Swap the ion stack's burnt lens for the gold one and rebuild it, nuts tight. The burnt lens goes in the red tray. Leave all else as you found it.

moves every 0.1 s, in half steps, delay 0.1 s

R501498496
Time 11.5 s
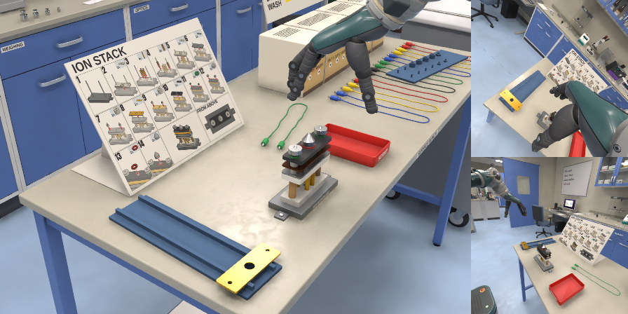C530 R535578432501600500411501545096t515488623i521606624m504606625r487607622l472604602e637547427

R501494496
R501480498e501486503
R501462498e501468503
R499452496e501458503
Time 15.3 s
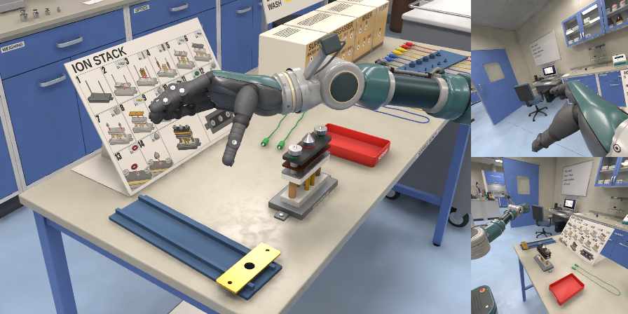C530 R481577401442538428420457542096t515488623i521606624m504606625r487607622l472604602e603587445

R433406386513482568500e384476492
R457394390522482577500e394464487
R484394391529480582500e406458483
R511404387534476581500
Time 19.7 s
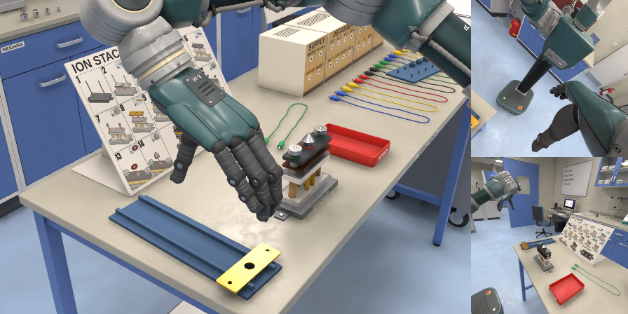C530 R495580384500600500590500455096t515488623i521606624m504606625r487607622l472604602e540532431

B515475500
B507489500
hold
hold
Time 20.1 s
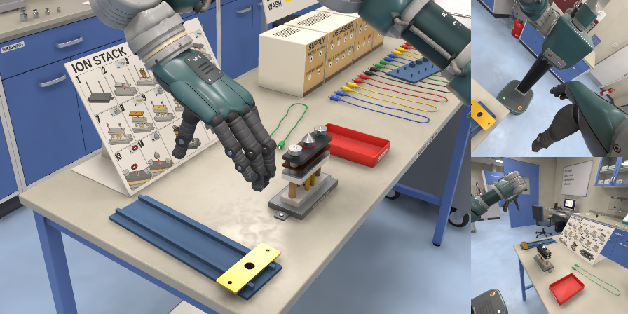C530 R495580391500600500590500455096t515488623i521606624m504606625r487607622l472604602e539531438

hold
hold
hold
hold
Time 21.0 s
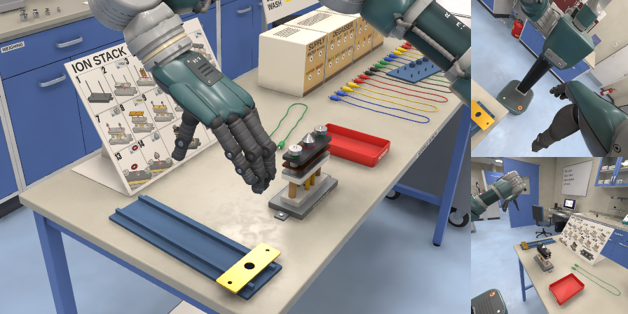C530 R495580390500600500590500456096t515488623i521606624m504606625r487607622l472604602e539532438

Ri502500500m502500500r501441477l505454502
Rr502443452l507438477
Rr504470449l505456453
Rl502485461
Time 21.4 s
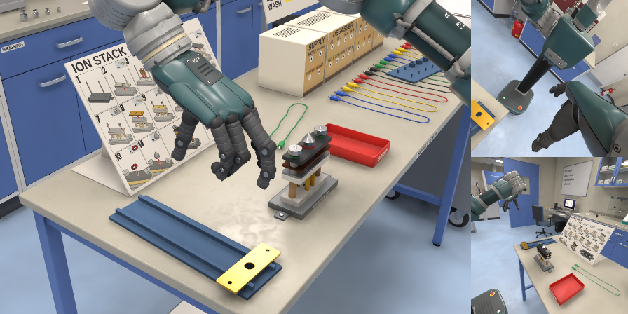C530 R494580391500600500590500456096t515488623i523605624m506606625r490541585l478544591e539532438

Rr500500490l500500480
hold
R504502506t500504501i500493501m500496500r500500499l501500497
R514506526500502500500t500510501i500487501m500490500
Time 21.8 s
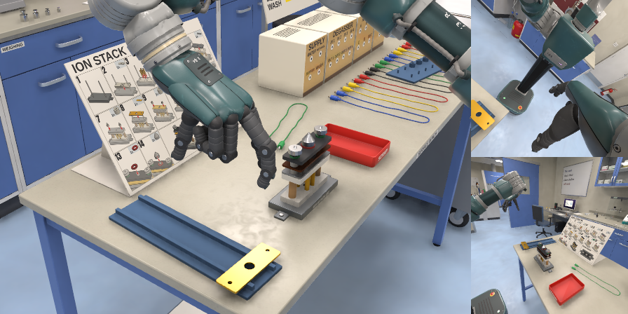C530 R495580391500600500590500456096t515488623i523605624m506606625r490540567l478539560e540532439

R524514555500504500500t500511501i501486500m500488500
R535522584502506501500t500513500i501489500m500488500
R543528603502506501500t500512500i500488500m500488500
R546528613500506500500t500512500i500487500m500488500e568520574
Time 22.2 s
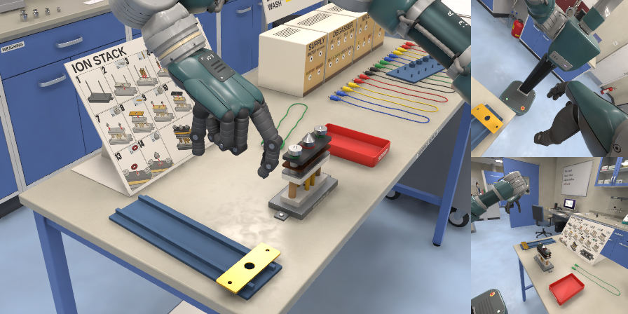C530 R500584405500600501588500453072t515503624i524588625m506591625r490540566l479539560e549534452

R546530613500508500500t500513500i500488500m500488500e570522568
R547530611500508500500t500511500i500495500m500488500e570526562
R546530613500506500500t500509500i500496500m500495500e568528555
R546530615503506499500t500502500i500497500m500495500
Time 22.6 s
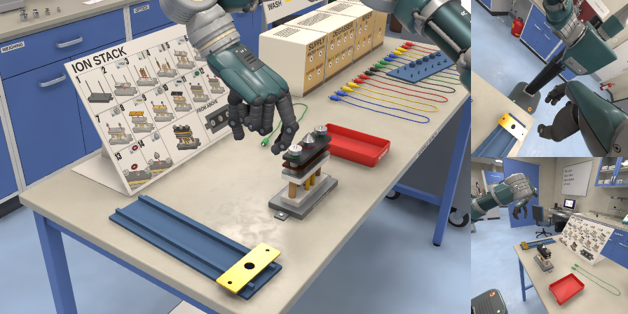C530 R510591429499600500585500448043t515518624i524575625m506576625r490540566l479539560e565539465

R546528613503508499500t500502500
R546530613500508500500t500506499i500497499m500496499r500500499
R546530613500506500500t500501500i499500500m501499500r499500500
R543528610503506499500i500501500r500500501e549516519
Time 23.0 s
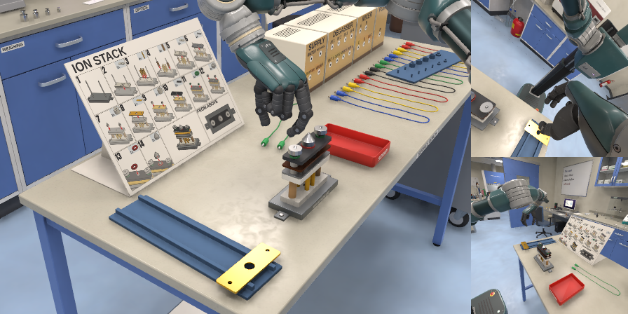C530 R520597454499600499583500444034t515523624i524571625m506572625r490540566l479539559e579547474

R539524596503506499500t500498500e537500508
R531516572502504501500e526496505
R520510547502502501500e514498503
R507504522r500500499e502498501
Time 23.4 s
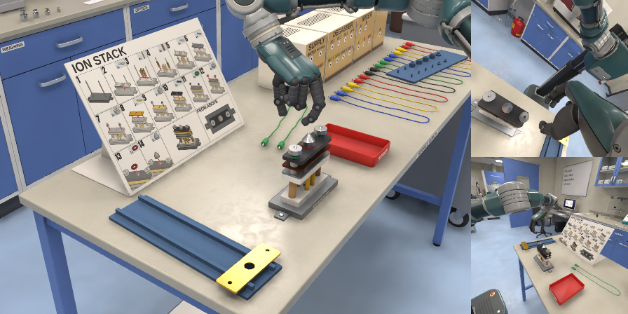C530 R528602473500600499580500441037t515521624i524572625m507572625r490540567l479539559e585547475

R501500503
hold
hold
hold
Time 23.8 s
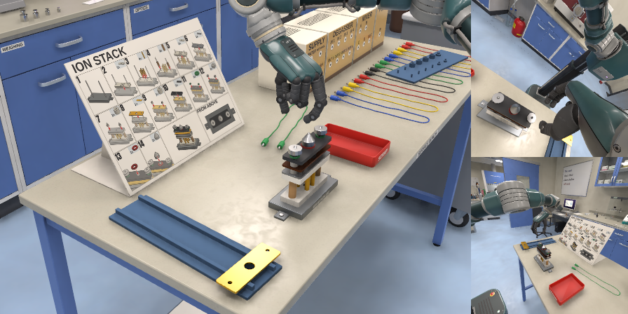C530 R529603475500600500580500441036t515521624i524572625m507572625r490540566l479539559e585546475

R501506498500536500500
R501514498500572500500
R503520499500596500500
R503522499500608500500
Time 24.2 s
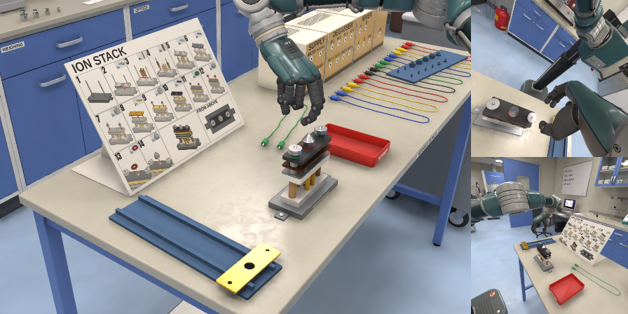C530 R529605475500600501556500417036t515521624i524572625m507572625r490540566l479539559e591550477

R501524498499614502500e587550517
R501522496499616502500e599560513
R503522499499616502500
R501522498499616502500
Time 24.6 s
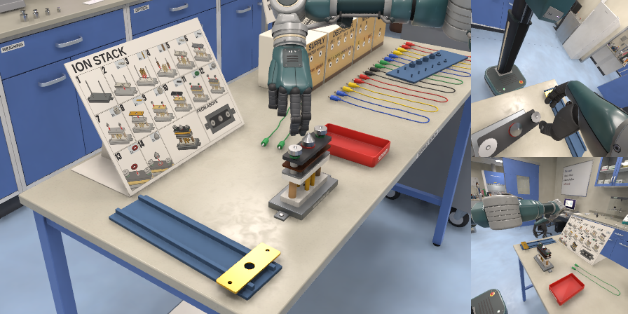C530 R529610475501600501477501403036t515521624i524572625m507572625r490540566l479539559e611560479

R501524496499616504500
R501524496499614504500
R501522498499608502500
R499522497501596503500
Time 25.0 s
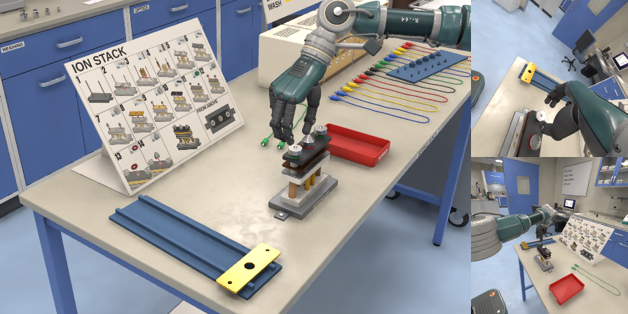C530 R529616476501600499412501452036t515521624i524573625m507572625r490540566l479539559e629571475

R499528497501562503500
R499532497501530503500
R499524497
hold
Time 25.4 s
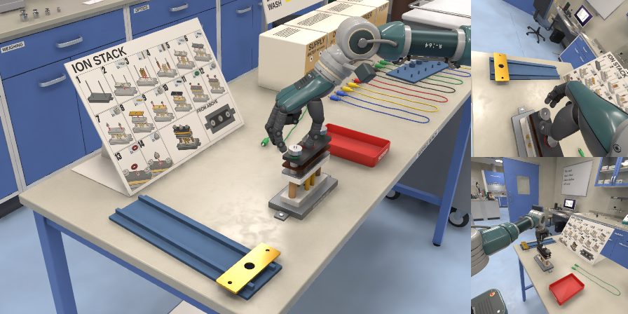C530 R529622476501600500401501489036t515521624i524573625m507572625r490540566l479539559e634575474

hold
hold
hold
Rt500502500i500498500m500497500
Rt500504500i500496500m500495500
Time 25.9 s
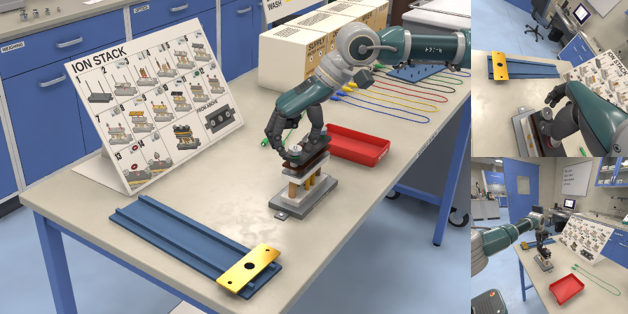C530 R529622476500600500401500489036t515522624i524572625m507571625r490540566l479539559e634575474

Ri500496500m500495500
Rt500503500i500496500m500495500
Rt500503500i500496500m500495500
Rt500503500i500496500m500495500
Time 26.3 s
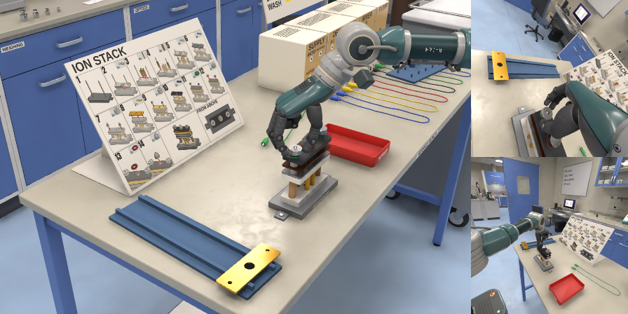C530 R529622476500600500401500489025t515526624i524567625m507565625r490540566l479539559e634575474

Rt500503500i500496500m500495500
Rt500498500i500496500m500499499
R501498498500494500500i500496500m499500499
R503498497500464500500i500496500
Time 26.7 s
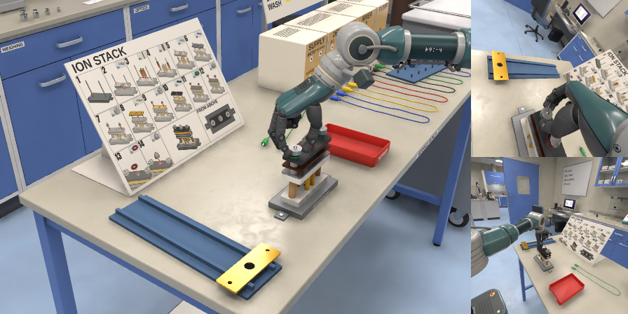C530 R529622476500600500401500487023t515525624i524562625m507563625r490540566l479539559e634575474

R503498497500430500500t500502500i499500500m500499500
R501500496500410500500t501512498i499495498m500495498r500500499l500500499
R501500496502400501500t502521494i498490496m500490496r500500497l500500497e433470522
R503498497502390501500t502527490i498485494m499487494l501500497
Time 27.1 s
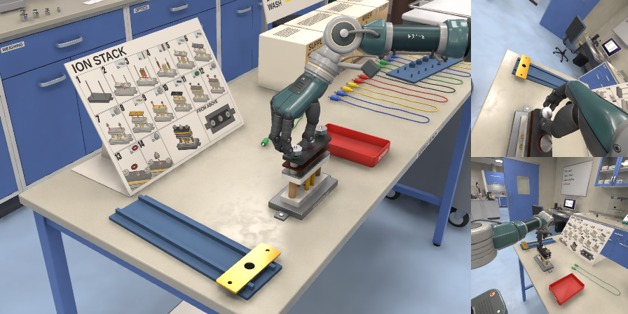C530 R529622476500600500425500434019t517529624i524562625m506562625r490540565l479539558e624570477

R504498495500382500500t501525491i498486495r500500497
R502498494500380500500m500487494r500500497l501501498
R502498494502378501500r500500497l501501498
R503498497503376499500m500488495r500500497l500500498e391478499
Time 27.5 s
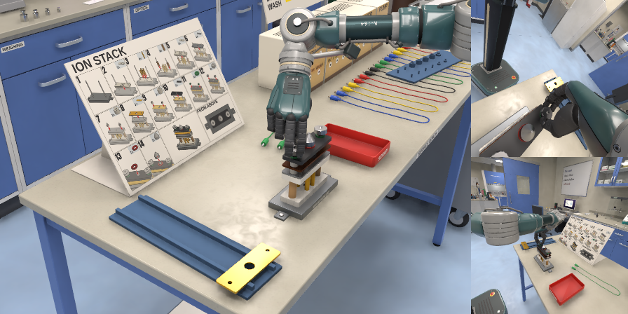C530 R529622475499600500502500400017t516529624i524561625m506561624r490540561l479540555e602564480

R503498497503376499500i497488496r500500497l500500498
R503498497503378499500
R505500497503378499500m500489495r500501498l500501498e436484489
R503500499504378499500e452468486
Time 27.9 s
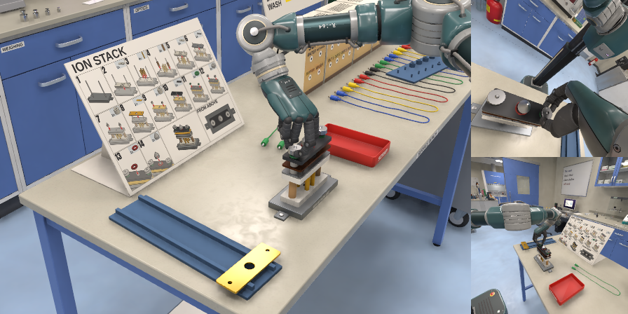C530 R529622475500600499580500440017t517529624i523561625m505560624r491540558l479540552e586561479

R503498499504378499500t500526490e468464487
R503498499504376499500t499525490r499501499l500501499
R503500499503376499500e509486499
R503500499502376501500
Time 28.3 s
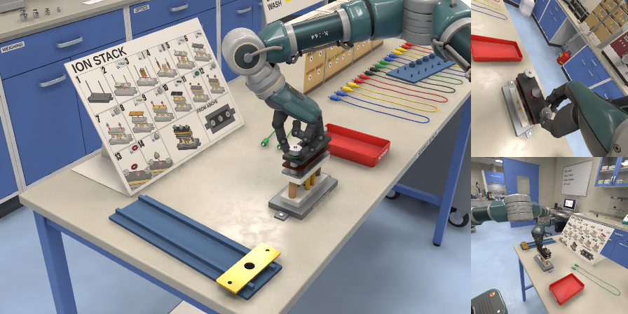C530 R529622476500600499597500525017t517529624i524561625m505560624r490541557l478541551e583555477

R503500499502378501500r500502499e545488505
R503500499502378501500
R503500499501376503500
R501500498501376503500
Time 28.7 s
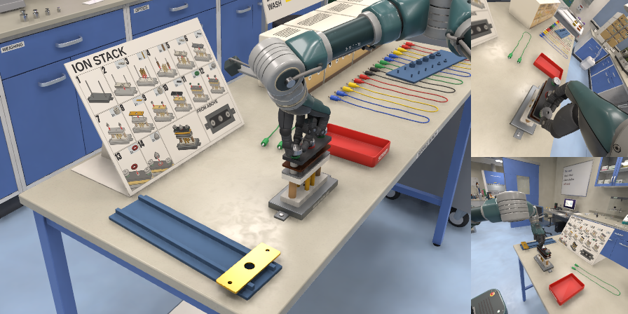C530 R529622476501600499542501591017t517529624i524561625m505560624r490543556l478542551e595555478

R501498498503376503500t498525491
R501498496503378503500
R501498496501384503500
R501498496501388503500
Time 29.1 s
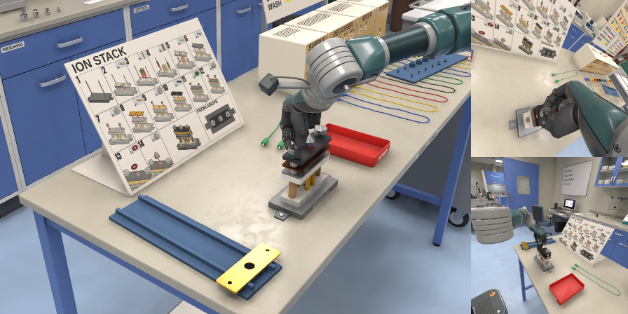C530 R529622476501600499457502590017t517529624i524561625m505560624r490543556l478542551e619565478

R499498496501394503500
R501498496501400504500t497524491
R501498496501416504500
R501498498501452504500
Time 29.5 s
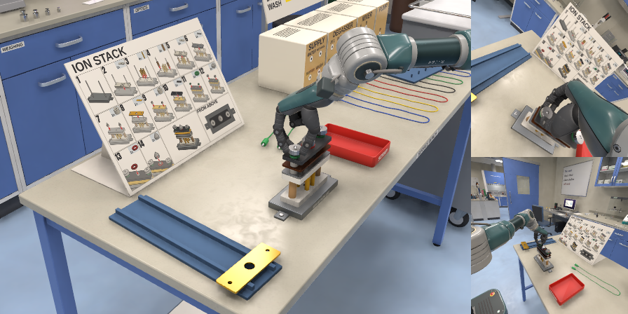C530 R529622476502600500409502541017t515530623i524562625m505561625r490543556l478542551e633575474

R501498498501484504500
hold
hold
R501498498499504502500t499516495i499491497m500492497
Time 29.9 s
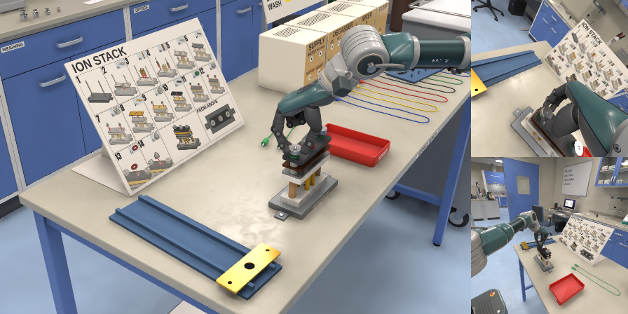C530 R529622476500600500406501534017t515530623i524562625m505561625r490543556l478542551e634576473

R501498498500514500500t500504499i500498499m500498499
R501498498500544500500t500499500i500501500m500501500
R501498498500574500500t500499500i499501500m500501500
R501498498502594501500t500498500i499502500m500501500
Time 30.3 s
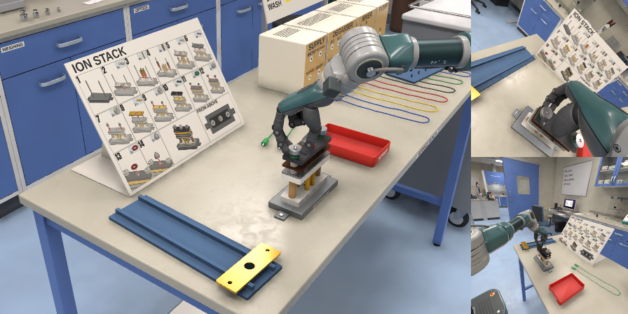C530 R529622476501600499420501560021t515528624i524564626m505563625r490543556l478542551e631573475

R501500498502606501500t500498500i499502500m500502500
R501498496499614502500t500496500i500503500m500504500
R499498496500620500500
R501498498500622500500t500498500i500503500m500503500r500499501l500499501e377454507
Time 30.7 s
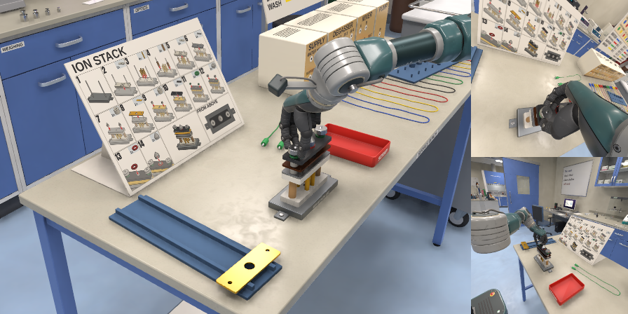C530 R529622476500600499489501599028t515524624i524567626m505567625r490543556l478542551e610564480

R501498498501622498500t500500501m501502500r500499502l501498503
R501498496499622497500r500498506l500498505e401470492
R504500495498622499500r500500504l500499504e417464484
R503496497500622500500r500500504l500500503
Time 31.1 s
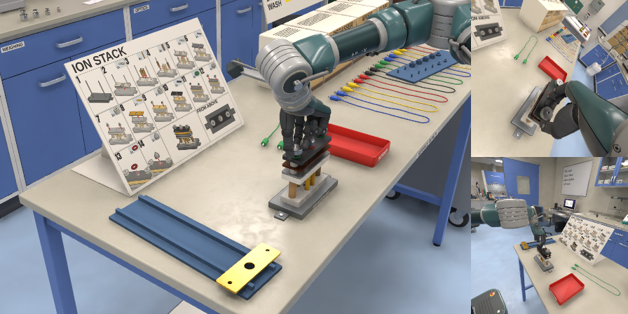C530 R529622476500600500571501571030t515524625i524569626m506568625r490541561l478539555e589556478

R501496496500622500500r500500503l501500503
R499498496498622499500l501500502
R501498496497620501500r500500502l500500502
R501498496497620501500
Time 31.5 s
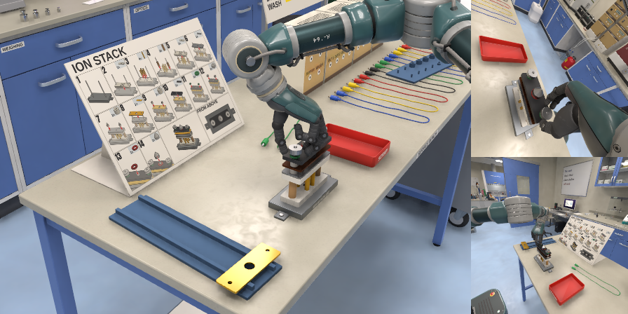C530 R529622476500600500599500490030t515524625i524569626m506569625r490541564l479539558e582558478

R501498496499622502500r500499501l500500501e521512507
R501498496499622502500r500499501
R501498496499622502500r500499501
R501498498499622502500
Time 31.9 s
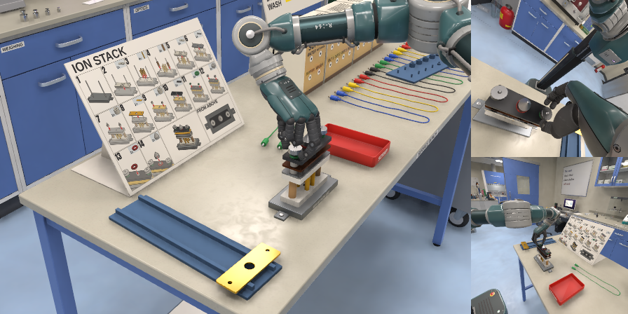C530 R529622475500600501555500416030t515524625i524569626m506569625r490540565l478539559e590561479

R501500498499622502500e589514507
R499498497499622502500
R499498496499622502500
R501498498499620504500
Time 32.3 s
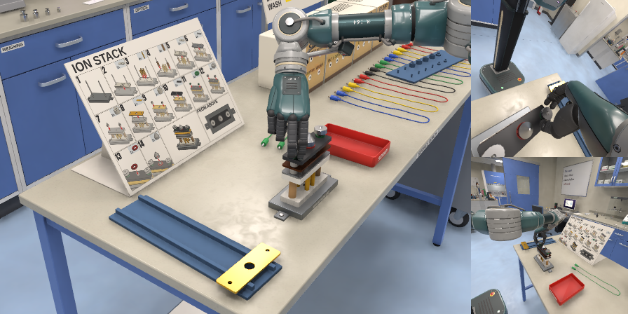C530 R529622475502600500469501405030t515524625i524569626m506569625r490540566l478539559e610565480

R501498498501616504500
R499498497501610503500
R499498497501602503500
R499498497501594503500
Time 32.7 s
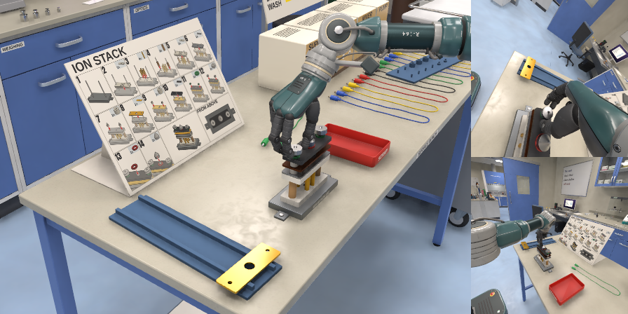C530 R529622476502600499410502457030t515524625i524569626m506569625r490540566l478539559e629572476

R499496496501574504500
R499496496501540504500
hold
hold
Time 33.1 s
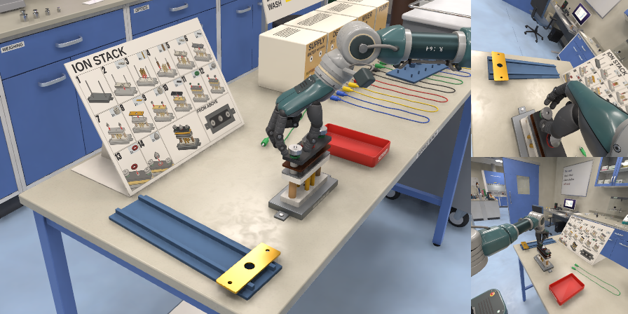C530 R529622476500600499401500490030t515524625i524569626m506569625r490540566l478539559e634575474

hold
Rt500506500i500494500m500496501
hold
Rt500506500i500494500m500495500
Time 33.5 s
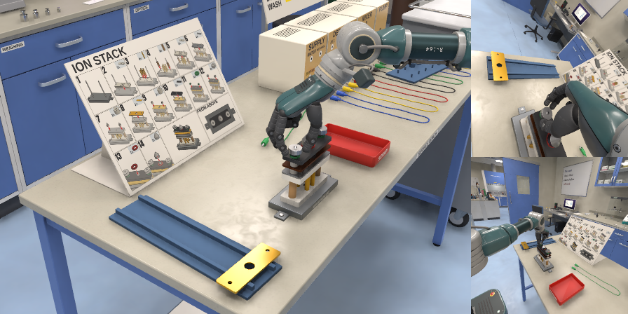C530 R529622476500600500401500489023t515527625i524565626m506566626r490540566l478539559e634575474

Rt500500499i500494500m500494500
Ri500499499m500494499
Rt501508499i499497499m500498499
Rt502515497i499496498m500497498r500501498l501500498
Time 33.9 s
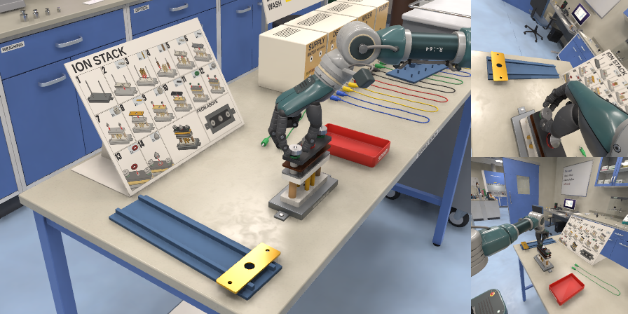C530 R529622476500600500401500489021t515527625i524563625m506562626r490540566l478539559e634575474

Ri499495499r500500497
R499500496500484500500m500496498r500500497l501500497
R499500496501448498500t501512497i499493498m500495497r500500497
R499500496503420499500r500500497l500500498
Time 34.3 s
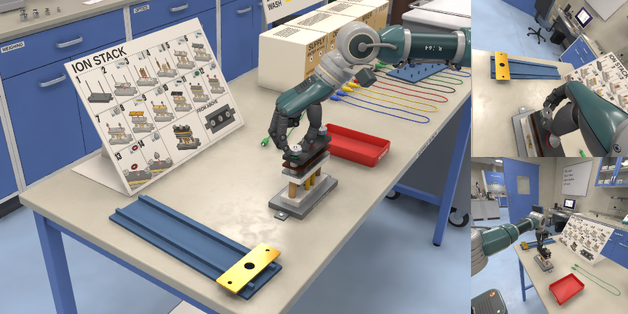C530 R529622476501600500404500473019t515529625i524563626m506563625r490540562l479539556e632574474

R499498496502404501500t501513497m500494498r500500497l500500498
R501498496500396500500t501515496i499493498m500494498r500500497l500501498e423464520
R501498496500388500500t501516495l500501498
R501498496502380501500r500501498l500501498
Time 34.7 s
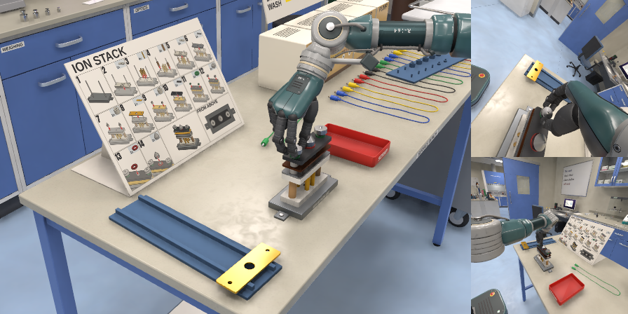C530 R529622476500600500447500415018t516529625i524562625m506563625r491540559l479540553e617567479

R502500494502378501500l500501498e387470510
R502498494501376498500t500516496r499501498
R501498496503376499500
R503500497503376499500
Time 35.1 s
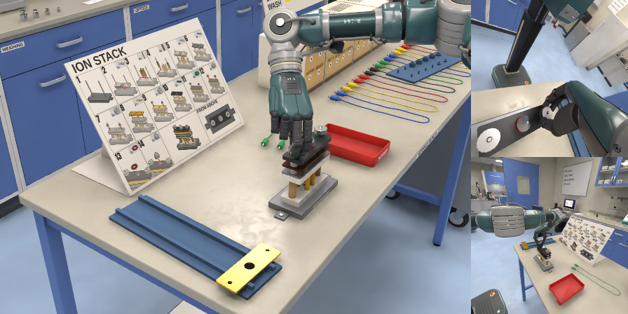C530 R529622476499600500533500406018t516529625i524562625m506562625r490541557l478541552e595562480

R504500495503378499500t499516495r500502499l500501499e424482489
R503500497503378497500
R503500497503376499500e458474488
R503500497503376499500e477466488
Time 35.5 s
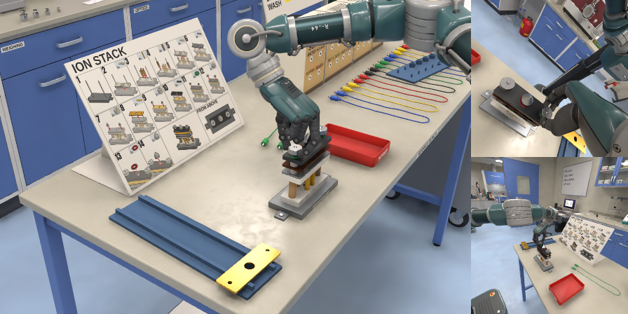C530 R529622476499600499594501467018t516529625i524562625m506562625r490543556l478542551e583558478

R503500497504376499500
R503500499504376499500
R503500499503376499500e532492505
R503500499503378499500
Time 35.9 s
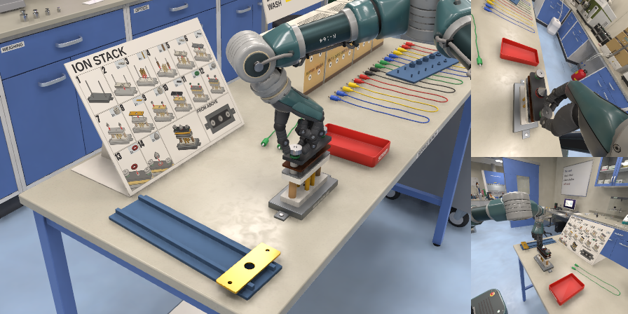C530 R529622476500600499585501553018t516529625i524562625m506562625r490543556l478542551e585554477

R503500499504378501500
R503500499503376503500
R503500499502376501500t498516495
R501500498502376501500
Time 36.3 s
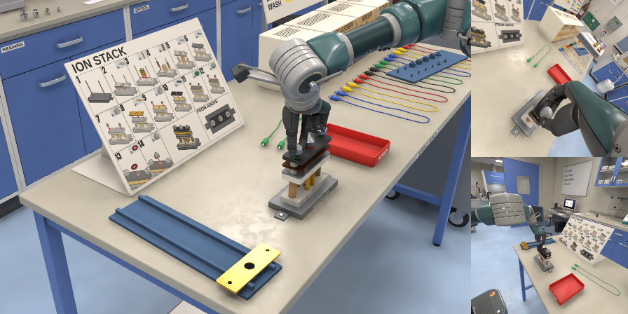C530 R529622476500600499511501599018t516529625i524562626m506562625r490543556l478542551e603557479

R501500498503380503500
R501498496503386503500
R501498496503392503500
R501498498501398503500
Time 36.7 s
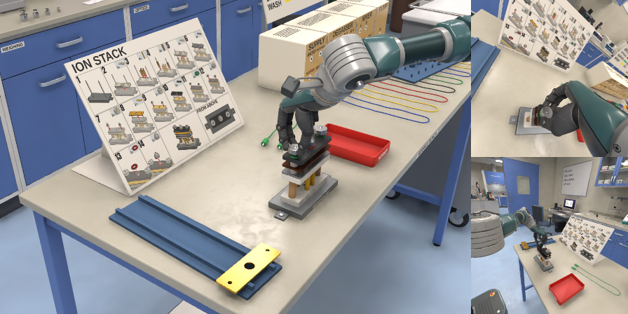C530 R529622476501600499434502575018t515530624i524563626m506563625r490543556l478542551e626570476

R501498498501404503500
R499498497501430504500t498514496i498491498
R499498497501466504500
hold
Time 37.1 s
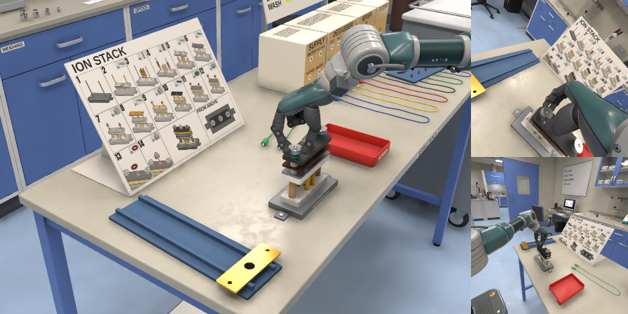C530 R529622476501600499406501534018t514530624i524562626m506563625r490543556l478542551e634575473

R500498500
Rt501515495i499493497
Rt501515496
R500498500502504501500t500507498i499497499m500497499
R501498498502506501500t499500500i500500501m500501500
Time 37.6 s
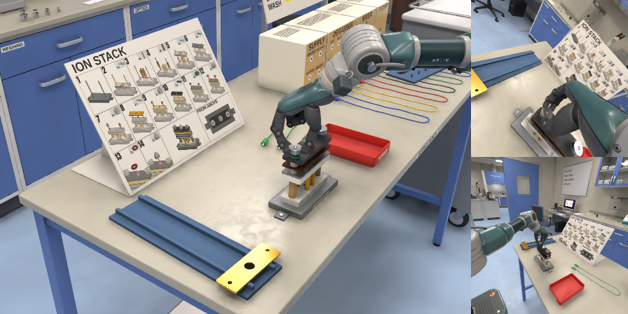C530 R529622476500600499406500534018t514529624i525562625m506563625r490543556l478542551e634575473

R501498498500508500500t500499500i500501500
R501500498500510500500t500499500i500501500m500502500
R501500498500532500500t500498500i499502500m500502500
R501500498500564500500t500497500i499503500m500504500
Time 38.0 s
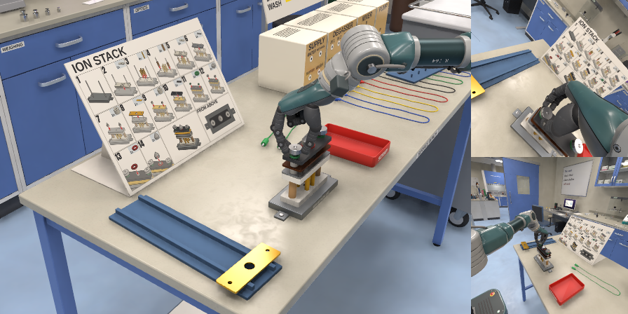C530 R529622476500600500409500541023t514527625i525564626m506565625r490543556l478542551e633575474

R501498498500588500500t500496500i499507500m500504500r500499502l500499501
R501498496500602500500t501498500i500505500r500498506l501498505
R501498496500610500500r500499504l500498504
R499500497500616500500i500500499r500497504l501498505
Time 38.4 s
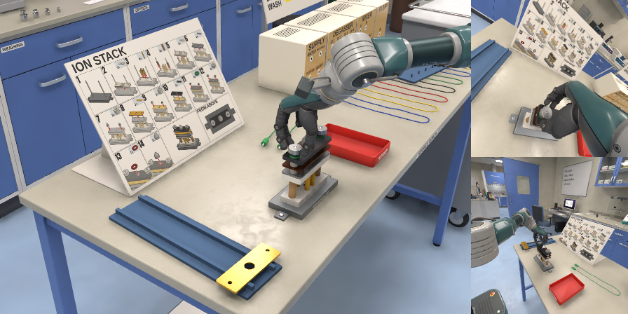C530 R529622476500600499453501588031t514524625i524570626m506569625r490541560l478540554e618567478

R501500498499620497500r500498504l501499504e377452509
R503498497499622497500l501500504
R503496497501622498500l500500502e397466493
R504498495499622497500r500501502l500500501e410464486
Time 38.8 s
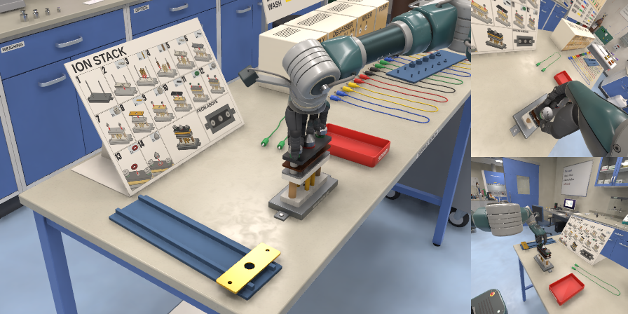C530 R529622476499600499537501593031t514524625i524570625m506569625r490539564l479539559e594558479

R503498497499622497500m500501500
R501498496498622499500
R501500496498620499500
R501498496498620499500e484510499
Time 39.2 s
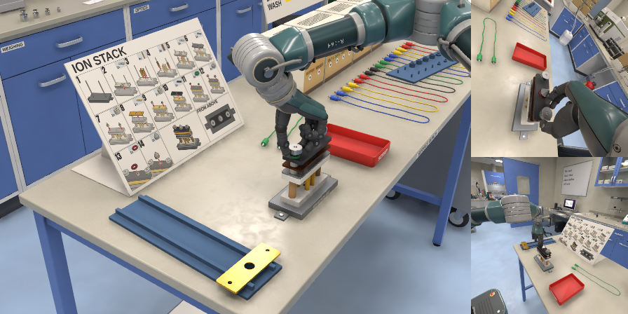C530 R529622476499600500596501529031t514524625i524570625m506570625r490540566l479539559e583558478

R502498494498620499500
R499496496500620500500
R501498496500620500500
R501498496499622502500e551512511
